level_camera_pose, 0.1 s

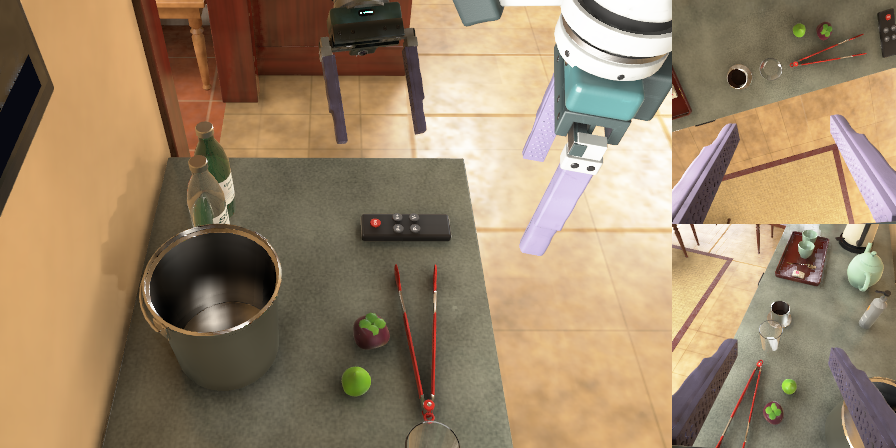R 52 522 585, 15 60 -79, -98 0 -19, 80. L 152 373 348, -6 99 8, 18 -7 98, 80. Camera 946, 0 76 65, 100 0 0
R513630396515560421402500481080 L538593337494599508518493598080

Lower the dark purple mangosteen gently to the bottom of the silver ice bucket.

R513631396515560421402500481080 L538594337
